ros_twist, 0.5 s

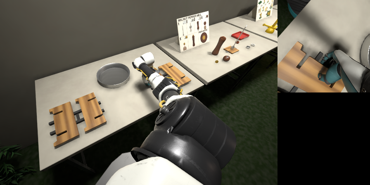R 322 -679 31, -29 -63 -72, 30 65 -69, 33, tips 15 23 124, 24 70 126, 6 71 125, -10 40 66, -22 39 59. Base. Head -55 50. Camera 35 -70 702, 37 -52 -77, -82 -57 0

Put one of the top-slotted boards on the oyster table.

twist: {linear: {x: -0.007, y: -0.015, z: 0.000}, angular: {x: 0.00, y: 0.00, z: 0.00}}
gripper: {position: 0.032}
thumb: {thumb_x: 0.000, thumb_y: 0.000, thumb_z: 0.000}
index: {index_x: 0.000, index_y: 0.000, index_z: 0.000}
middle: {middle_x: 0.000, middle_y: 0.000, middle_z: 0.000}
ring: {ring_x: 0.000, ring_y: 0.000, ring_z: 0.000}
little: {little_x: 0.000, little_y: 0.000, little_z: 0.000}
cmd_vel: {linear: {x: 0.000, y: 0.000}, angular: {z: 0.000}}
head: {pan: 0.00, tilt: 0.00}
